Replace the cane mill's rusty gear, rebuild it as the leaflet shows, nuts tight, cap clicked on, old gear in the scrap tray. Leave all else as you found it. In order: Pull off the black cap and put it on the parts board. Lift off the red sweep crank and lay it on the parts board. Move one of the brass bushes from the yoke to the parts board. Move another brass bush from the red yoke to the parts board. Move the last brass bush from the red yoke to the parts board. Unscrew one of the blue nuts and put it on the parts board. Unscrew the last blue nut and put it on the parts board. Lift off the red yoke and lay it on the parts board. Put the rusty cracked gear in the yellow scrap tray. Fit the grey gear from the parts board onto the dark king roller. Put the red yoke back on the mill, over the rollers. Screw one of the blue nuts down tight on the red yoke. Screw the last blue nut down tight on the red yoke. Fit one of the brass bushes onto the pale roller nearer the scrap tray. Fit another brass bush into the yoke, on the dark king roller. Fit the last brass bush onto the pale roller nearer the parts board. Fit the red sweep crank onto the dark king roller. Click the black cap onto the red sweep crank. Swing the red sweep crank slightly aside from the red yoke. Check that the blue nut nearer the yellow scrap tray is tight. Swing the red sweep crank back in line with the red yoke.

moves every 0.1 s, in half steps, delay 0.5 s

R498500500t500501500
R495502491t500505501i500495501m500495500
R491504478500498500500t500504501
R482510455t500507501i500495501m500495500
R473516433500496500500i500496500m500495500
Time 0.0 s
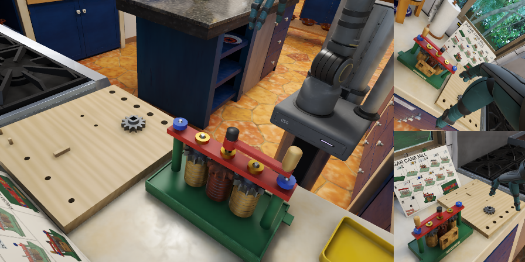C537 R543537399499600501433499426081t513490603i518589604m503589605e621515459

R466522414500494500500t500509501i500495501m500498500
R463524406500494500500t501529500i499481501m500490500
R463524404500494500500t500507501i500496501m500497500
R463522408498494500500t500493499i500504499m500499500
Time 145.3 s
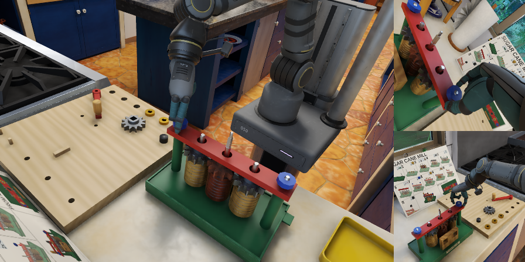C537 R501578358498600499478499402022t513515605i513563606m506536562e565518428

R498498498500562500500
R498500498500562500500
R498500498500562500500
R498500500500566500500
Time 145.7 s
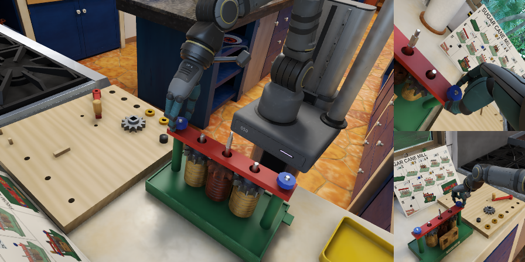C537 R501578358498600500445499417022t513515605i513563606m506536562e571516431

R498500500500572500500
R498498500500576502500
R498500500500576500500
R498500500500576500500
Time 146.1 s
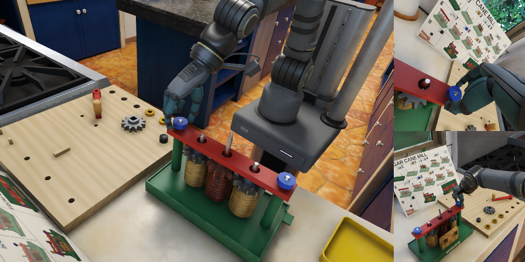C537 R501578357498600501415499447022t513515605i513563606m506536562e573516430

R498500500500576500500
R500500500500576500500
R500500500500576500500
R500500500500574500500
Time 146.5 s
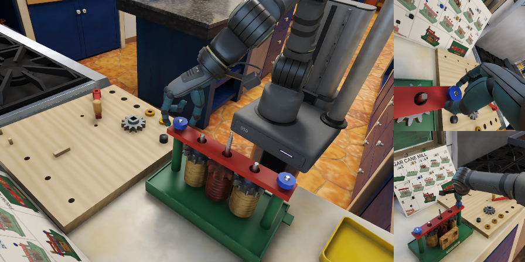C537 R501578357499600502401499487022t513515605i513563606m506536562e572517426

R500500500502552500500
R500500500502528500500
hold
R498500502
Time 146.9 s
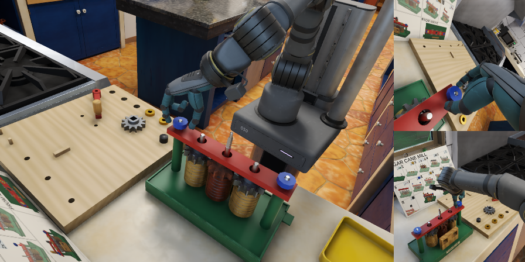C537 R500578357500600502404499528022t513515605i513563606m506536562e570520417

hold
hold
hold
Rt500506500i500493500
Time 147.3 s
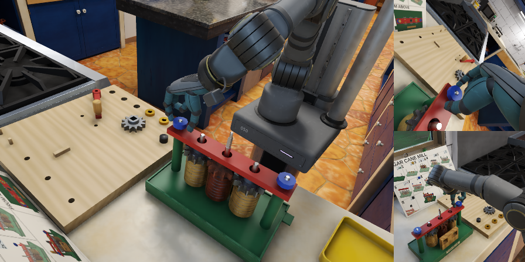C537 R500578357500600502420499559022t513515605i513563606m506536562e567525409

hold
Ri500493500
Rt500505500i500497500
Rt500503499i501494499
Rt500507498i501490497m500500499
Rt501511497i502486496m500500497
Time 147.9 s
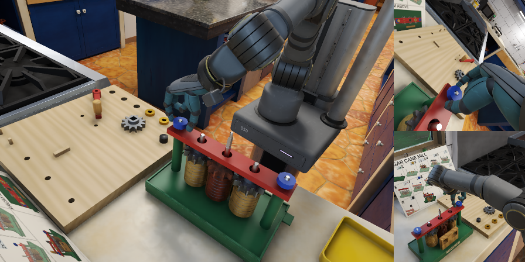C537 R500578357500600502420499559018t513518605i513560606m506536562e567525409

hold
Rm500500497
Rm500500497
hold
Rm500500497
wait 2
Rm500500498
hold
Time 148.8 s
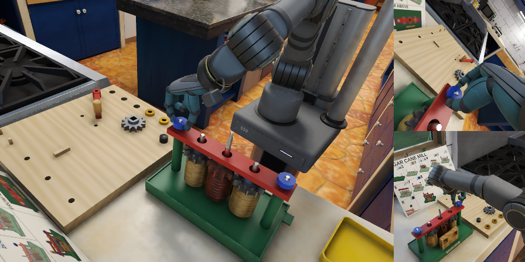C537 R500578357500600502420499559013t513521604i513557606m506537558e567525409

hold
Rm500501499
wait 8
R498498502498484500500
R498498502498454500500
R500498502500424500500
R500498500500408500500
R500498500500402500500
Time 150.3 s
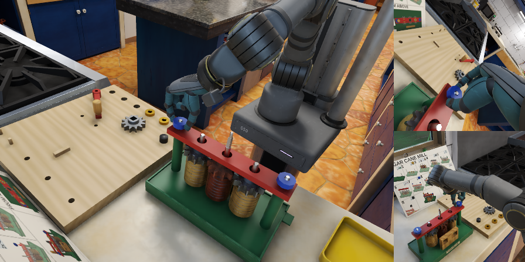C537 R500578357500600502420499559014t513521604i513557606m506538553e567525409

R500498500500402500500
R500498500500406500500
R500498500500414500500
R500498500500422500500
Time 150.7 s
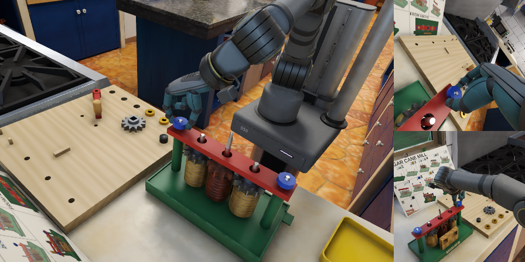C537 R500578357500600502406499533014t514521605i513557606m506538553e569522414

R500498502500426500500
R500498502500428500500
R498498502498432500500
R498498500498436500500
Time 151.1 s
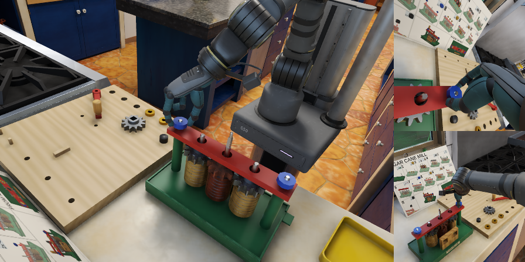C537 R501578357499600502403499475014t514521604i513557606m506538553e572517426

R498498502500438500500t499511498m500500499
R500498502500438502500
R500498500500430500500
R500498500500418500500
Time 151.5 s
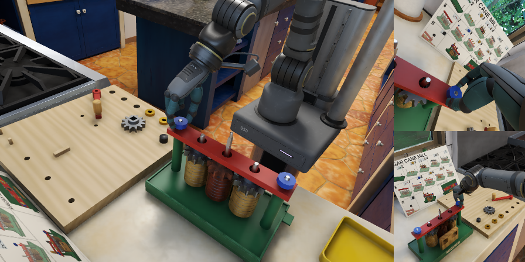C537 R501578357498600501424499435014t514521604i513557606m506538553e573516431

R498498500500408500500
R498498502500402500500
R498498502500400500500
R500500502500400500500
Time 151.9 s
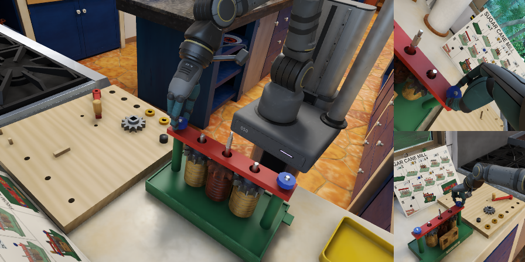C537 R501577358497600500453499412014t514521605i513557606m506538552e571516431

R500500502500406500500
R500500502500416500500
R500500502500422498500
R500500502500426498500
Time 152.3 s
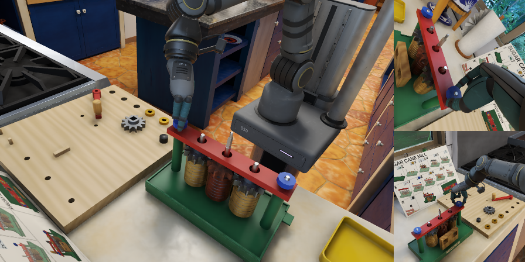C537 R501577358497600499506499400014t513521605i513557606m506537552e562519427

R498500502502442500500
R498500502502466500500
R500500502
hold
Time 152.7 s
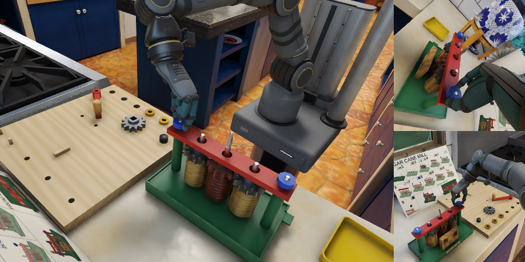C537 R500577358498600497558499418014t514520605i513557606m506537552e550526421

hold
R500500500500500500500
R498498500
hold
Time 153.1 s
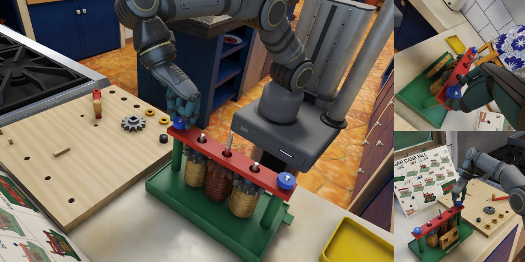C537 R500577358499600497580499440014t514521605i513557606m506537552e542534416

hold
R500496502
hold
hold
R500500500
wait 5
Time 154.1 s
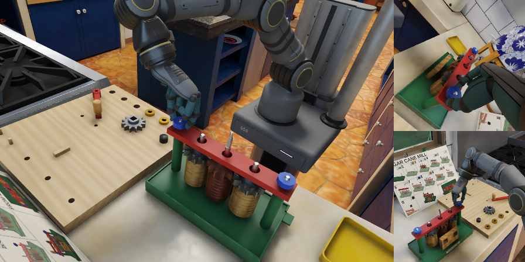C537 R500577358499600497581499441014t514521605i513557606m506537552e542535416

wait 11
Rt500506499i501494499
Rt500501500i500499500
Rt500499500i500501500
Rt500498500i500502500
Rt500498500i500502500
Rt500497500i500503500
Rt500496500i500504500m500499504
Rt499497499m500499505
Rt499499499m500500506
Rm500500505
Rm500500505
hold
hold
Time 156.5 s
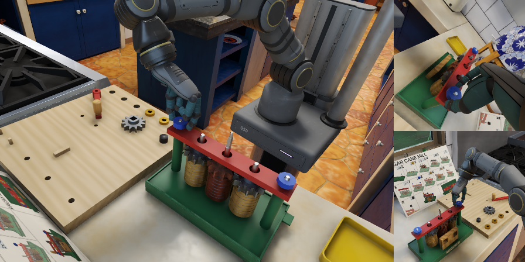C537 R500577358499600497581499441020t514516605i513561606m506537553e542535416

hold
hold
hold
hold
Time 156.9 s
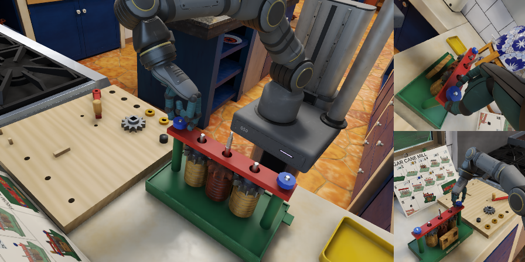C537 R500577358499600497581499441022t513515604i513563606m506536560e542535416

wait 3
R500500500500514500500
R500500500500536500500
R498498502500558500500
R498498502500568500500
R500498502500572500500
R500500502500574500500
R500498502500576500500
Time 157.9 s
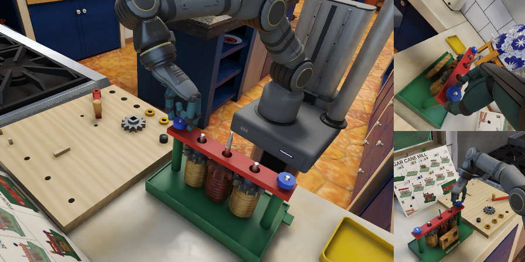C537 R500578358499600497578499437022t513515604i513563606m506536562e542534416

R500498500500576500500
R500498500500576500500
R500498500500576500500
R498498500500576500500
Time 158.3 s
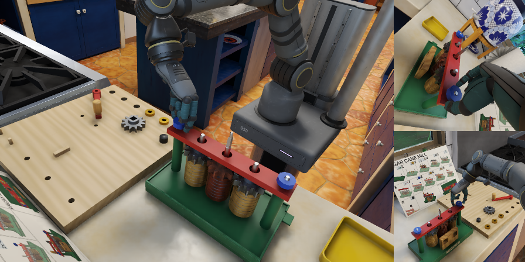C537 R500578358498600498547499412022t513515604i513563606m506537562e550526421

R500498498500574500500
R498500498500572502500
R500500500500568502500
R498500500498566500500
